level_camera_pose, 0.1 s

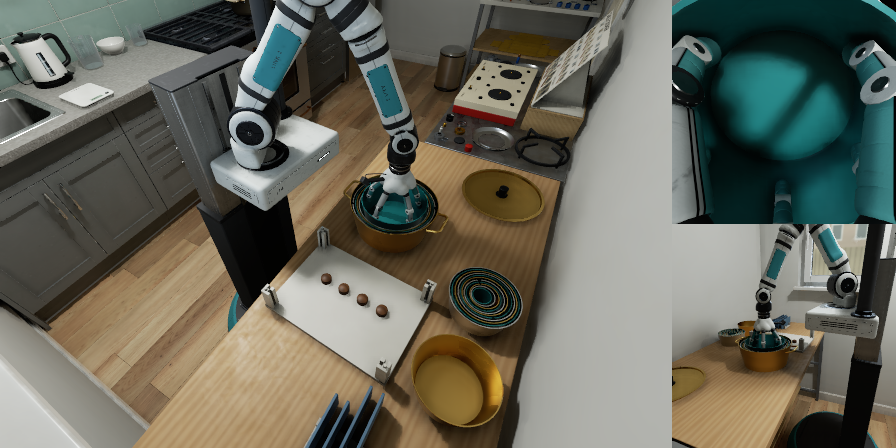R 157 748 752, 0 100 0, 73 0 69, 147, tips 0 -87 146, 80 -27 147, 48 63 152, -47 63 152, -79 -27 148. Base. Camera 835, -2 74 67, 100 3 0
R539687438500600500573500569147t500500500i500500500m500500500r500500500l500500500 B500500500

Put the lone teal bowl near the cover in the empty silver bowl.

R539690438500600500573500568158t500467482i528491485m522534475r478535474l471490484
